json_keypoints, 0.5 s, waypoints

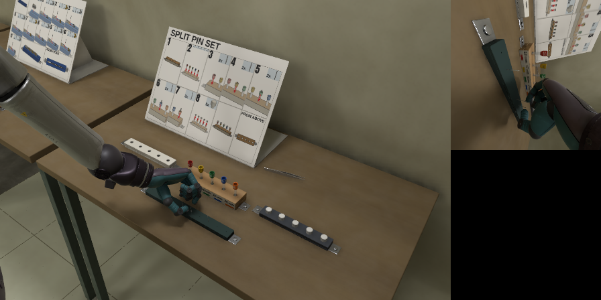R 548 135 26, 19 -72 -67, 97 26 0, 7, tips 17 31 106, 18 64 108, 6 43 74, -10 40 66, -21 39 60. Base. Camera 181 -442 725, 50 62 -61, 78 -63 0
{"arm": {"points": [525.2, 221.1, 105.8, 534.7, 131.3, 25.6, 561.2, 138.4, 25.5], "thumb": [17.5, 30.8, 106.5], "index": [17.7, 63.5, 108.0], "middle": [6.2, 43.0, 73.9], "ring": [-10.2, 40.2, 65.9], "little": [-21.1, 39.2, 59.5]}, "base": [0.0, 0.0, 0.000]}

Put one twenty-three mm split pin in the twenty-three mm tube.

{"arm": {"points": [525.3, 220.7, 108.9, 534.7, 130.9, 28.7, 561.4, 138.0, 28.6], "thumb": [17.5, 30.1, 106.5], "index": [18.2, 62.9, 107.8], "middle": [6.3, 43.2, 73.8], "ring": [-10.3, 40.5, 65.3], "little": [-21.6, 39.1, 58.9]}, "base": [-0.2, 0.0, 0.000]}
